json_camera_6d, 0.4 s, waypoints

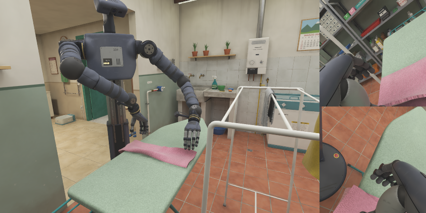R -137 158 999, -11 99 3, 55 4 83, 68, tips 15 6 124, 21 89 126, 4 88 126, -12 89 122, -27 90 109. L 138 196 810, -10 98 -18, 28 20 94, 68, tips 15 -5 125, 21 -88 125, 4 -88 125, -13 -89 121, -28 -90 109. Camera 1323, -3 -97 -23
{"right": {"position": [-0.137, 0.158, 0.999], "rotation": [-0.826, -0.109, 0.554, 0.553, 0.039, 0.832], "gripper": 0.068, "thumb": [0.015, 0.006, 0.124], "index": [0.021, 0.089, 0.126], "middle": [0.004, 0.088, 0.126], "ring": [-0.012, 0.089, 0.122], "little": [-0.027, 0.090, 0.109]}, "left": {"position": [0.138, 0.196, 0.810], "rotation": [-0.954, -0.039, 0.298, 0.285, 0.202, 0.937], "gripper": 0.068, "thumb": [0.015, -0.005, 0.125], "index": [0.021, -0.088, 0.125], "middle": [0.004, -0.088, 0.125], "ring": [-0.013, -0.089, 0.121], "little": [-0.028, -0.090, 0.109]}}

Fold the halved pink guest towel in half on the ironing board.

{"right": {"position": [-0.131, 0.141, 0.993], "rotation": [-0.732, -0.136, 0.667, 0.674, -0.003, 0.739], "gripper": 0.068, "thumb": [0.015, 0.005, 0.125], "index": [0.021, 0.089, 0.125], "middle": [0.004, 0.088, 0.126], "ring": [-0.013, 0.089, 0.122], "little": [-0.028, 0.090, 0.109]}, "left": {"position": [0.141, 0.174, 0.824], "rotation": [-0.964, -0.037, 0.264, 0.262, 0.060, 0.963], "gripper": 0.068, "thumb": [0.015, -0.004, 0.125], "index": [0.021, -0.088, 0.125], "middle": [0.004, -0.088, 0.125], "ring": [-0.012, -0.089, 0.121], "little": [-0.028, -0.090, 0.109]}}
